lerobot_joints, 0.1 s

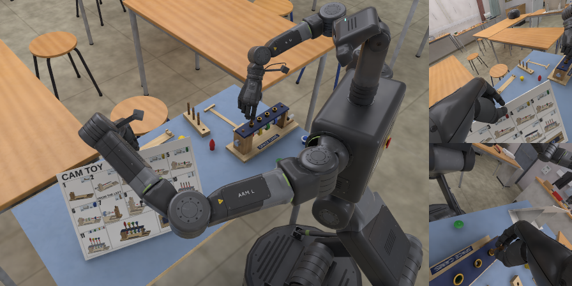R joints 102 50 -111 110 -57 53 120, 377 -126 911, 0 -2 -100, -25 97 -2, 3, tips 14 38 124, 20 57 125, 3 55 124, -10 40 66, -22 40 60. L joints 86 57 -64 69 112 -82 -21, 538 327 1054, -22 -26 -94, -76 65 0, 0, tips 15 -38 125, 16 -55 126, 6 -43 74, -10 -40 66, -21 -39 59. Torso joints 279. Base. Camera -96 866 1878, 38 -58 -72, -84 -54 0
{"right_j1.pos": 102.4, "right_j2.pos": 49.5, "right_j3.pos": -111.3, "right_j4.pos": 109.9, "right_j5.pos": -56.9, "right_j6.pos": 52.5, "right_j7.pos": 120.2, "right_grip.pos": 3, "right_thumb_x.pos": 14.4, "right_thumb_y.pos": 38.3, "right_thumb_z.pos": 124.3, "right_index_x.pos": 20.4, "right_index_y.pos": 57.3, "right_index_z.pos": 125.0, "right_middle_x.pos": 3.3, "right_middle_y.pos": 55.1, "right_middle_z.pos": 124.3, "right_ring_x.pos": -9.8, "right_ring_y.pos": 39.8, "right_ring_z.pos": 66.3, "right_little_x.pos": -21.7, "right_little_y.pos": 39.5, "right_little_z.pos": 60.0, "left_j1.pos": 86.4, "left_j2.pos": 56.6, "left_j3.pos": -64.0, "left_j4.pos": 69.2, "left_j5.pos": 112.0, "left_j6.pos": -82.0, "left_j7.pos": -20.5, "left_grip.pos": 0, "left_thumb_x.pos": 15.4, "left_thumb_y.pos": -38.0, "left_thumb_z.pos": 124.6, "left_index_x.pos": 16.1, "left_index_y.pos": -55.5, "left_index_z.pos": 125.7, "left_middle_x.pos": 6.4, "left_middle_y.pos": -43.3, "left_middle_z.pos": 74.2, "left_ring_x.pos": -9.7, "left_ring_y.pos": -40.5, "left_ring_z.pos": 65.9, "left_little_x.pos": -21.5, "left_little_y.pos": -39.2, "left_little_z.pos": 59.2, "t1.pos": 278.6, "forward.pos": 0.0, "left.pos": 0.0, "turn_left.pos": 0.0}

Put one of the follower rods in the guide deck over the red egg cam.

{"right_j1.pos": 101.9, "right_j2.pos": 49.4, "right_j3.pos": -111.4, "right_j4.pos": 109.8, "right_j5.pos": -57.2, "right_j6.pos": 52.0, "right_j7.pos": 120.1, "right_grip.pos": 1, "right_thumb_x.pos": 13.7, "right_thumb_y.pos": 40.9, "right_thumb_z.pos": 123.2, "right_index_x.pos": 20.3, "right_index_y.pos": 56.9, "right_index_z.pos": 124.9, "right_middle_x.pos": 4.2, "right_middle_y.pos": 53.3, "right_middle_z.pos": 123.7, "right_ring_x.pos": -9.8, "right_ring_y.pos": 39.7, "right_ring_z.pos": 66.4, "right_little_x.pos": -21.5, "right_little_y.pos": 39.5, "right_little_z.pos": 60.1, "left_j1.pos": 86.4, "left_j2.pos": 56.6, "left_j3.pos": -64.0, "left_j4.pos": 69.2, "left_j5.pos": 112.0, "left_j6.pos": -82.0, "left_j7.pos": -20.5, "left_grip.pos": 0, "left_thumb_x.pos": 15.3, "left_thumb_y.pos": -38.0, "left_thumb_z.pos": 124.6, "left_index_x.pos": 16.8, "left_index_y.pos": -56.0, "left_index_z.pos": 125.9, "left_middle_x.pos": 6.4, "left_middle_y.pos": -43.5, "left_middle_z.pos": 73.8, "left_ring_x.pos": -9.8, "left_ring_y.pos": -39.8, "left_ring_z.pos": 65.3, "left_little_x.pos": -21.3, "left_little_y.pos": -39.2, "left_little_z.pos": 59.2, "t1.pos": 278.6, "forward.pos": 0.0, "left.pos": 0.0, "turn_left.pos": 0.0}
